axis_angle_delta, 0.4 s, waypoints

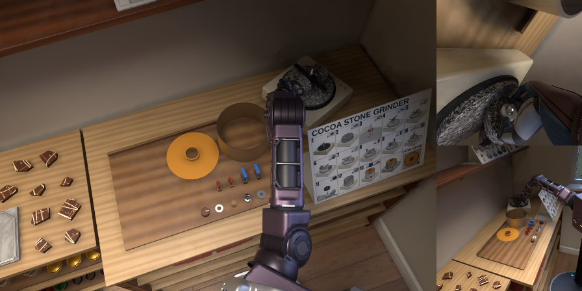R 253 -762 126, -51 -81 -28, 81 -35 -47, 13, tips 14 21 90, 15 55 92, 5 37 54, -9 36 49, -19 34 44. Base. Camera 77 32 1156, 28 -39 -88, -88 -47 -7

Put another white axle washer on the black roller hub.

position: 0.0 0.0 0.0; rotation: -0.97 -0.16 0.20 0.1; gripper: 0.9; thumb: 0.0 0.1 0.0; index: 0.0 -0.3 -0.1; middle: 0.0 0.0 0.0; ring: 0.0 0.0 0.0; little: 0.0 0.0 0.0
base: 0.0 0.0 0.0
